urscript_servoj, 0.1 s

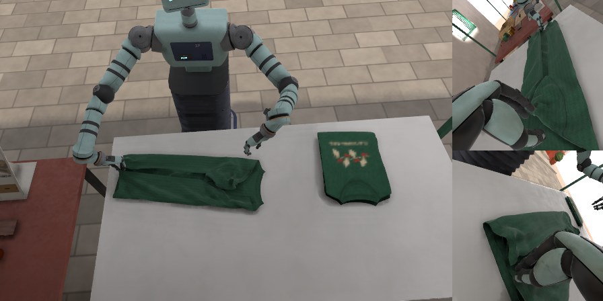R joints 66 47 -41 35 140 -110 -81, 598 -333 30, 17 5 -98, -30 95 0, 0, tips 12 31 106, 17 41 105, 2 40 106. L joints 55 53 -15 84 117 -105 -1, 575 274 173, 0 0 -100, -49 87 0, 28, tips 13 -19 104, 18 -60 105, 3 -60 105. Torso joints 215. Base. Camera 1216 211 1284, -50 -4 -87, -2 100 -4
servoj([1.1584, 0.8155, -0.7184, 0.6182, 2.4357, -1.9118, -1.4086]) # right
rq_move(255) # right
set_thumb([0.012, 0.031, 0.106]) # right
set_index([0.017, 0.041, 0.105]) # right
set_middle([0.002, 0.040, 0.106]) # right
servoj([0.9617, 0.9251, -0.2582, 1.4583, 2.0405, -1.8375, -0.0255]) # left
rq_move(166) # left
set_thumb([0.013, -0.019, 0.104]) # left
set_index([0.018, -0.060, 0.105]) # left
set_middle([0.003, -0.060, 0.105]) # left
set_torso([0.215])
set_base([0.000, 0.000, 0.0000])

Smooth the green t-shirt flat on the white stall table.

servoj([1.1584, 0.8151, -0.7175, 0.5990, 2.4413, -1.9424, -1.4316]) # right
set_thumb([0.015, 0.056, 0.096]) # right
set_index([0.016, 0.028, 0.099]) # right
set_middle([0.005, 0.031, 0.101]) # right
set_index([0.018, -0.060, 0.106]) # left
set_middle([0.003, -0.060, 0.106]) # left
set_base([0.000, 0.000, -0.0002])
